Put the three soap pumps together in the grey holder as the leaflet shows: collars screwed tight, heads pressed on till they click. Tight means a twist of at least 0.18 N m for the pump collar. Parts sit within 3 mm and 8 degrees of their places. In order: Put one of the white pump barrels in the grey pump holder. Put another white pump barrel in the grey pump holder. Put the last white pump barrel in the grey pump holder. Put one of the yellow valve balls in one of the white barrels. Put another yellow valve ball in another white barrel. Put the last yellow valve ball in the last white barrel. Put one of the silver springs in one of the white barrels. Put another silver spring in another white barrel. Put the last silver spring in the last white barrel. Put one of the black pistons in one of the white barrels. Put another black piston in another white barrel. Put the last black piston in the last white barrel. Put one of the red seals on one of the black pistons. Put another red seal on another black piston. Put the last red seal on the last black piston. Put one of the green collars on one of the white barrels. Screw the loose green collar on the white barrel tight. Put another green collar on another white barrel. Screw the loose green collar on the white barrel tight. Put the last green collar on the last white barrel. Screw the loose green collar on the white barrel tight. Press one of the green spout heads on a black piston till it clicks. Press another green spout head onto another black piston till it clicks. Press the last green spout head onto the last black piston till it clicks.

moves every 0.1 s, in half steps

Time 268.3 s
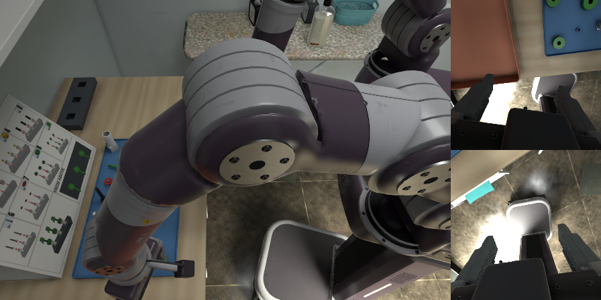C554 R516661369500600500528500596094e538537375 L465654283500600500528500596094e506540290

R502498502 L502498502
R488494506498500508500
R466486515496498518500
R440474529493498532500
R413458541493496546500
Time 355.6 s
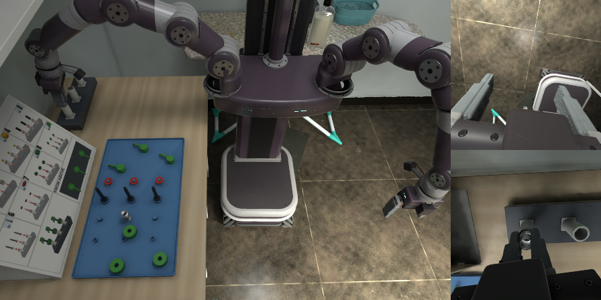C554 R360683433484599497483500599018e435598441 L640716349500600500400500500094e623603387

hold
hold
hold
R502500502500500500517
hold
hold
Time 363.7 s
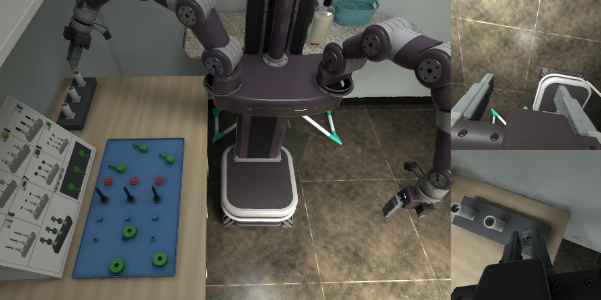C554 R359674476452582469445500584018e446596470 L640716349500600500400500500094e623603387

R502500502
hold
hold
R502508502502502500500
R504514502
R504514500
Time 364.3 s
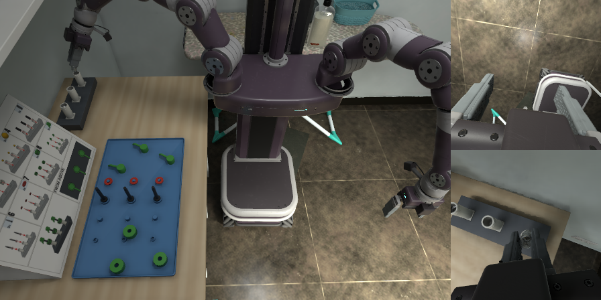C554 R359675476452583470446499584018e446597470 L640716349500600500400500500094e623603387

R504510502500500498500
R506508504
R506504504
R506502504502500500500
R506502504502500496500
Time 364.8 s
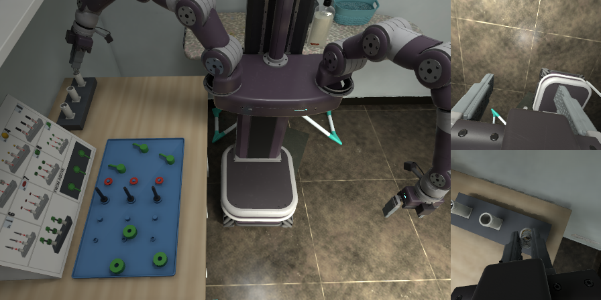C554 R360677476453583471446499584018e445597470 L640716349500600500400500500094e623603387

R504504502504500492500
R500504500508500486500
R496506498512500482500
R494508496514500480500
R496510496512500480500
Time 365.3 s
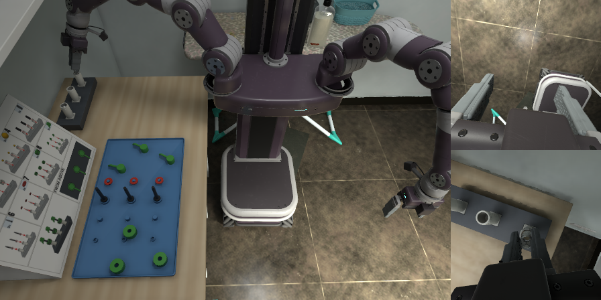C554 R359679475464590477446500584018e441599468 L640716349500600500400500500094e623603387

R498514500510500484500
R500516502506500492500
R502516502
hold
R502502502
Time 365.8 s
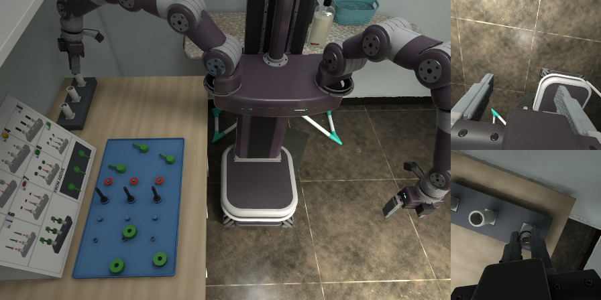C554 R359683475473595483446500584018e437603467 L640716349500600500400500500094e623603387

hold
hold
R502498502500500500517
hold
R504500502
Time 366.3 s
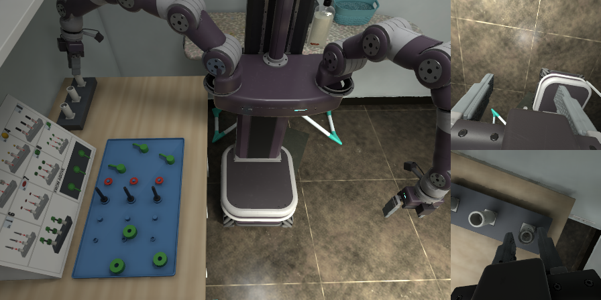C554 R358683475473595483446500584035e437603467 L640716349500600500400500500094e623603387

hold
hold
hold
R510494480
R519490454500500500503
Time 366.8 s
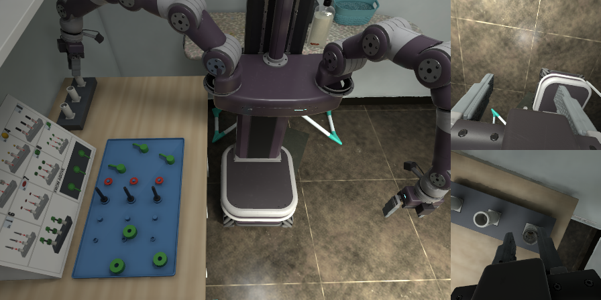C554 R359682473473595483446499584035e438601466 L640716349500600500400500500094e623603387

R531488429
R540490407502500498495
R546494393502500496500
R550498387500500496500
R552500387500500494500
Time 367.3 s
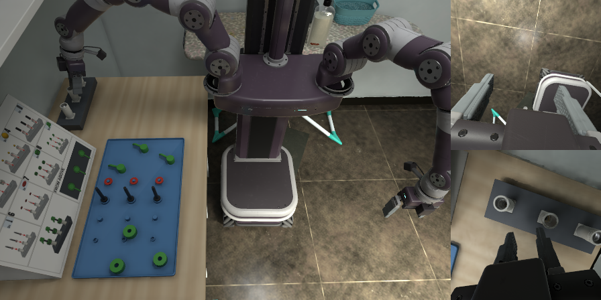C554 R369681447474595485446499584031e445591452 L640716349500600500400500500094e623603387

R554500387502500494496
R556500387502500494500
R554502385
R554502385500500496500
R554502385500500494500
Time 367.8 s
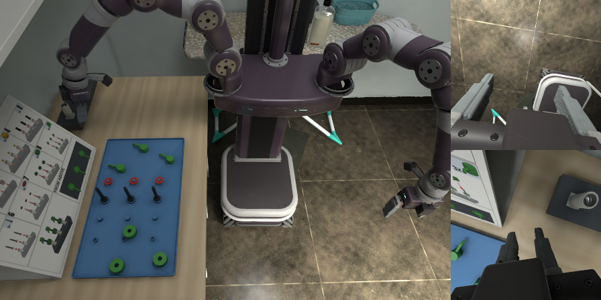C554 R384681412478597488447499585027e453585436 L640716349500600500400500500094e623603387

R552502385500500494500
R552500385500500494500
R552498385500500494500
R552498387502500494500
R552500385
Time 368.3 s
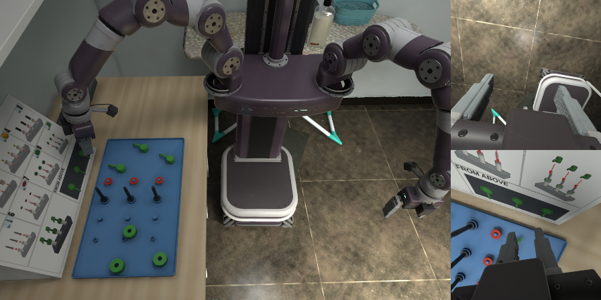C554 R396681383482598490447499585027e457586421 L640716349500600500400500500094e623603387

R554502387500502496500
R550502393500502496500
R544502403
R533504427498500498500
R523502452498500498500
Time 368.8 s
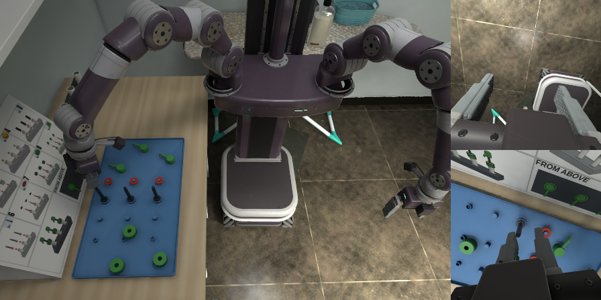C554 R408682356484598491448499586027e460591406 L640716349500600500400500500094e623603388

R512500478
R504498494
hold
hold
R502530502
R502556502
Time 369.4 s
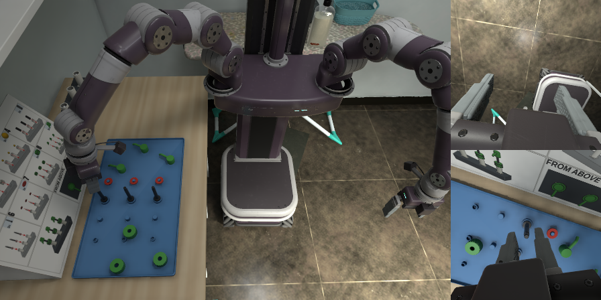C554 R409685352485598491448500586027e460593404 L640716349500600500400500500094e623603388

R500554502
R502538504
R502522504
R504514502
R502508502
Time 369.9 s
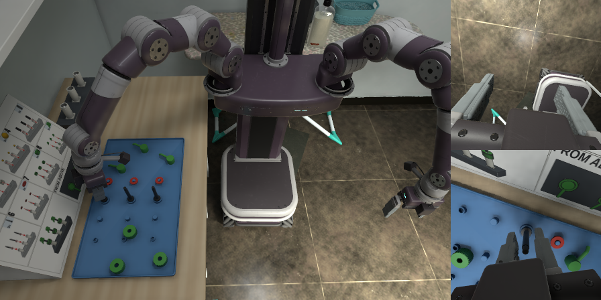C554 R409695352485598491448500586027e458598401 L640716349500600500400500500094e623603388

R502504502
R502502502
hold
hold
R502498504500500500480
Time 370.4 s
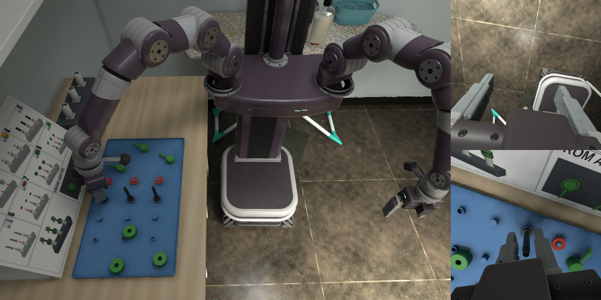C554 R408696352485598491448500586027e458599401 L640716349500600500400500500094e623603388

hold
hold
hold
hold
R504498502500500500497
R504498502500500500504
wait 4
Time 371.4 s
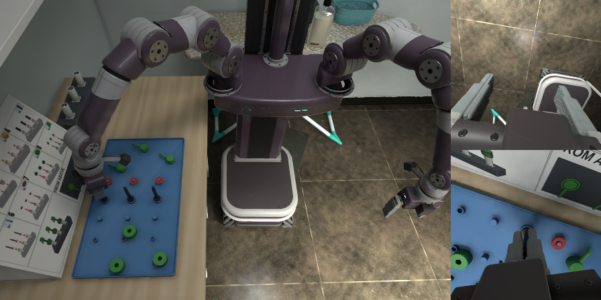C554 R409696352485598491448500586009e458599401 L640716349500600500400500500094e623603388

R502486504
R502472506
R498462518
R493458538498502502500
R485456570498508506500
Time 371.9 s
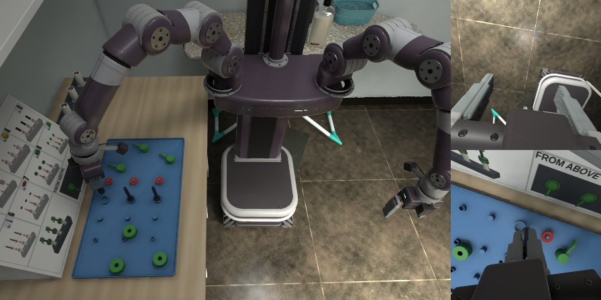C554 R407687358483598490449500586009e459594405 L640716349500600500400500500094e623603388

R476456600496512508500
R468458617496514510500
R460462625498516512500
R450466623498516514500
R442470621498518514500
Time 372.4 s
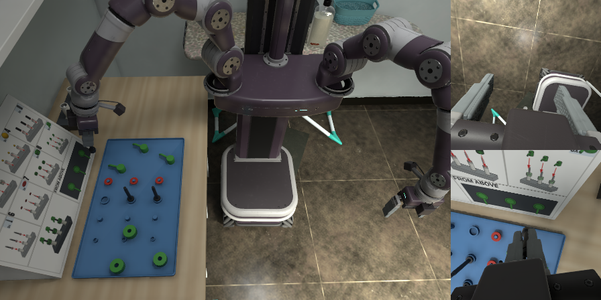C554 R396677389471595488462500592009e463582424 L640716349500600500400500500094e623603388

R434474621498518514500
R428478619498518516500
R420482613498518516500
R414486607498518516500
R414490599500516514500
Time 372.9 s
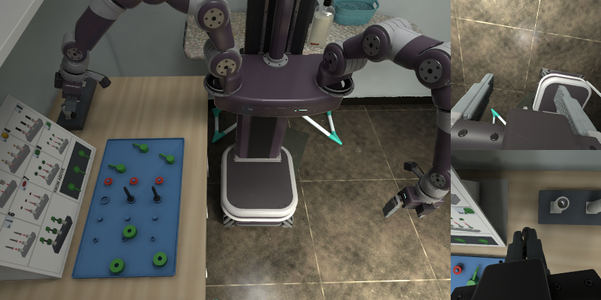C554 R375672419458590491477499597009e459581437 L640716349500600500400500500094e623603387

R421492589500512512500
R439496569500508508500
R457498547500506506500
R480498526
R496500510
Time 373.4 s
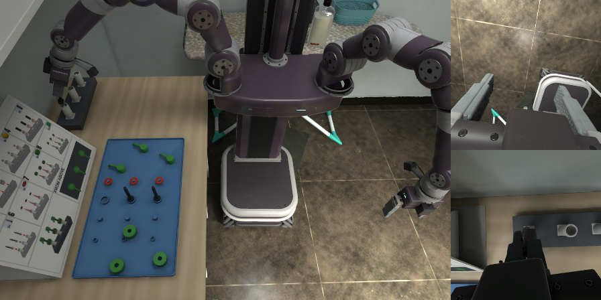C554 R362671432453588493483498598009e451585443 L640716349500600500400500500094e623603387

hold
R502500502
hold
R498506504500500494500
R498514504498500490500
R500514504498500492500
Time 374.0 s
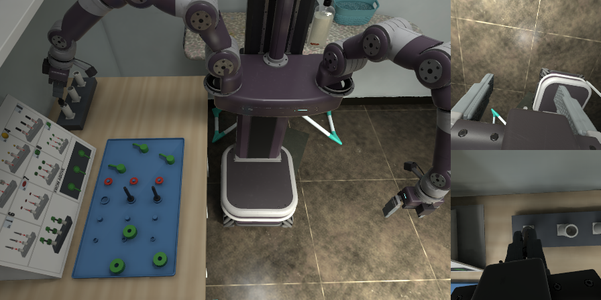C554 R362673433457590493483499599009e449587443 L640716349500600500400500500094e623603387

R502510504
R506506504
R508502504
R508502504
R506502502500500496500
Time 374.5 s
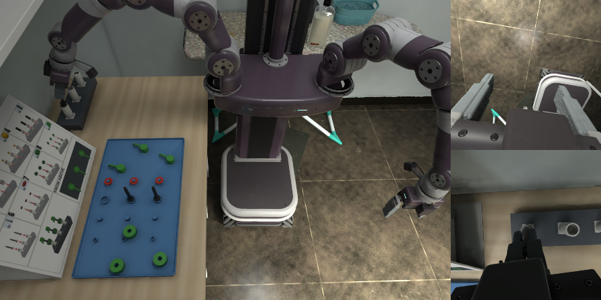C554 R362675433458590493483500599009e448587443 L640716349500600500400500500094e623603387

R502502502502500490500
R496504502502500484500
R492506502504500478500
R492508502504500476500
R492510500504500480500
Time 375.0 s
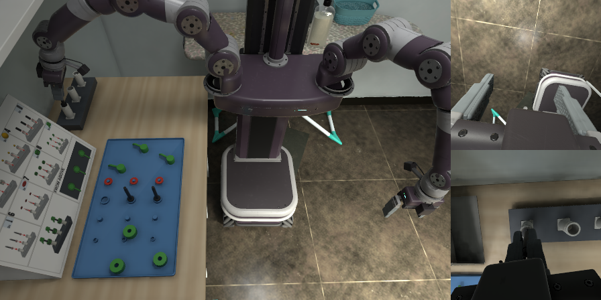C554 R361676433474596496483500599009e441593442 L640716349500600500400500500094e623603387

R496510500502500484500
R500510502500500490500
R502514502500500496500
hold
R504514502
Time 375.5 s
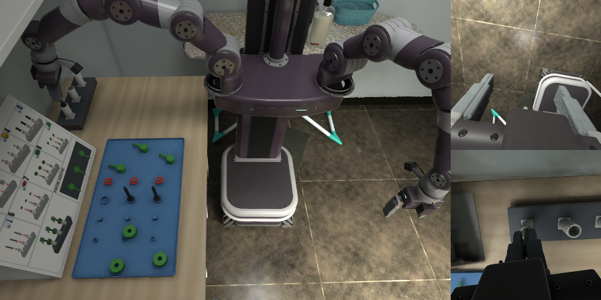C554 R360677433481598497483500599009e437597441 L640716349500600500400500500094e623603387

hold
hold
R504514502500484498500
R502514502500468498500
R504514500500464498500
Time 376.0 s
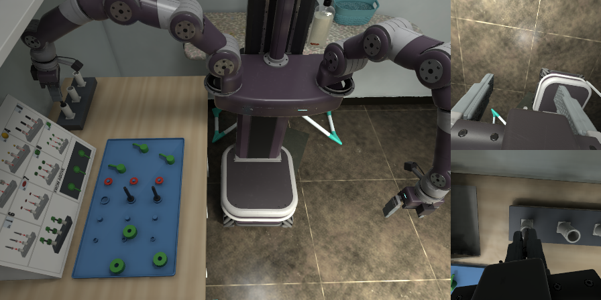C554 R360677432482598494468500595009e436598442 L640716349500600500400500500094e623603387

R504514500500464500500
R506514500500462500500
R506514502500466500500
R504514504500494498500
R502514506500522498500
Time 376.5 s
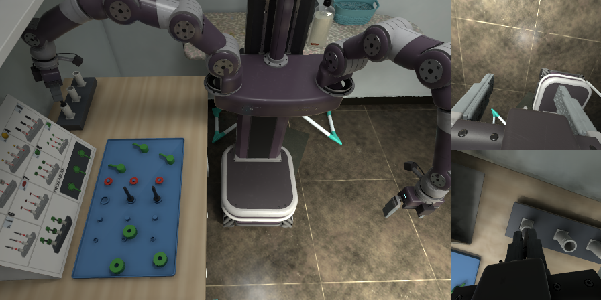C554 R360677432483598491451500587009e436598443 L640716349500600500400500500094e623603387

R502514504500534498500
R504514502500536500500
R504514502500536500500
R506512502500538498500
R504498504500538500500
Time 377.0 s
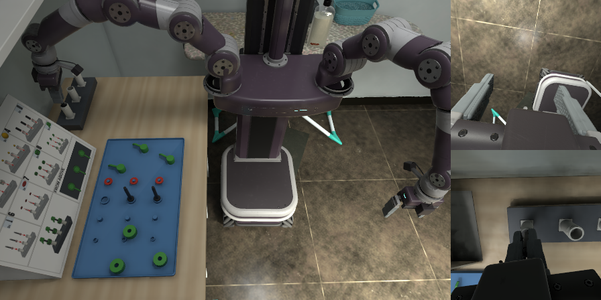C554 R360679433482598497484500599009e436598441 L639716349500600500400500500094e623603387

R506496506500536502500
R504498504500536500500
R500498502500530500500
R500500500500504500500
R502500500500478500500
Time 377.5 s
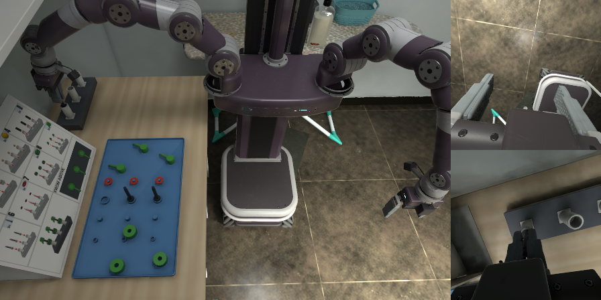C554 R359679433482598501502499600009e436598440 L640716349500600500400500500094e623603387

R504500502500466500500
R504498502500466500500
R504498502498478500500
R504500502
hold
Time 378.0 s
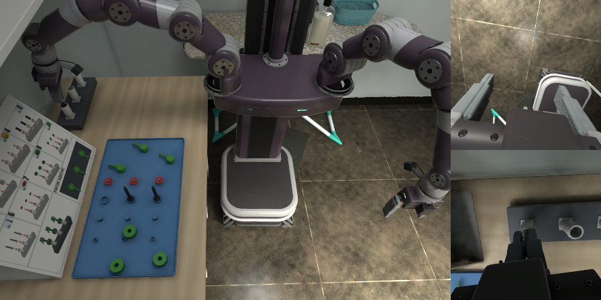C554 R360679433482598497482500598009e436598441 L640716349500600500400500500094e623603387

hold
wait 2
R502480502
R502458502
R504456508500502502500
R506470524500504504500
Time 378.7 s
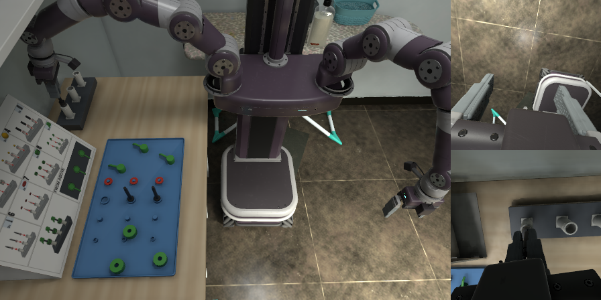C554 R360672433481598497483500599009e438594442 L640716349500600500400500500094e623603387

R505482546500508506500
R505490574498514512500
R504496594498520516500
R502498604500524520500
R502502606502524520500
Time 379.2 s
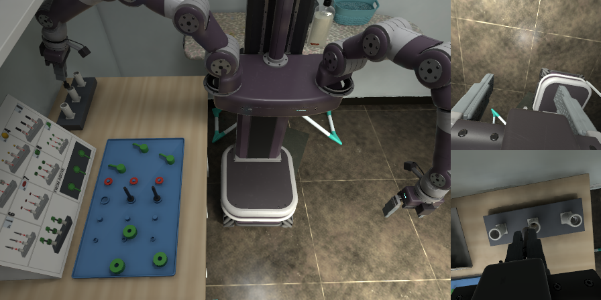C554 R360670453469595499498500600009e444589451 L640716349500600500400500500094e623603387

R500504602502522520500
R500506592502518516500
R501504572502512512500
R501504546502508506500
R502502522
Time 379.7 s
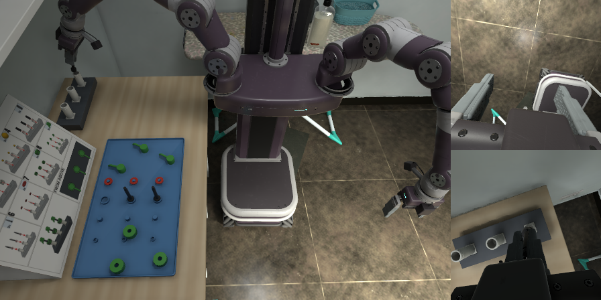C554 R360671474458590505512500599009e447588459 L640716349500600500400500500094e623603387

hold
hold
R502506502
R500512502
R500514500
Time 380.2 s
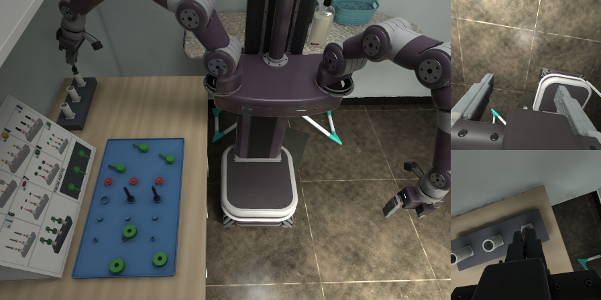C554 R360672475458590506513499599009e446589459 L640716349500600500400500500094e623603387

R504510500500500502500
R506506502
R508504502
R508504502498500498500
R506504502498500496500
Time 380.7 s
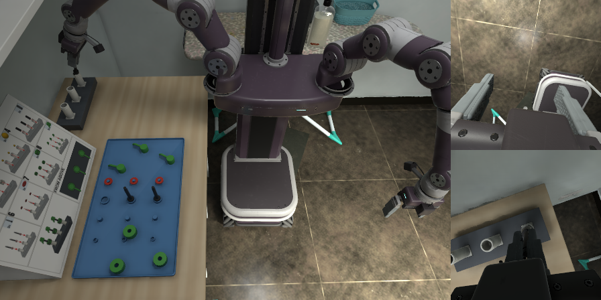C554 R361675475458590506513500599009e446589459 L640716349500600500400500500094e623603387

R500504502498500490500
R496504502498500484500
R492506504498500478500
R490508504496500476500
R492510504496500478500
